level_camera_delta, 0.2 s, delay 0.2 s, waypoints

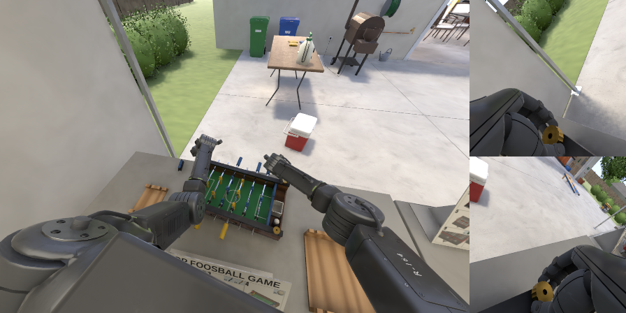R 243 647 413, 0 100 0, 96 0 27, 18, tips 13 23 104, 20 54 105, 5 53 105, -8 34 48, -18 34 43. L -182 644 565, 0 100 0, 70 0 -71, 18, tips 14 -23 104, 20 -53 105, 5 -53 106, -8 -36 47, -18 -35 43. Base. Camera 747, 0 75 66, 100 0 0

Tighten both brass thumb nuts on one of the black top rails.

R500500499500495500499t500500500i500500500m500500500r500500499l500500500 L500500500500495500486t500500500i500500500r500501500l500501501 B500500500
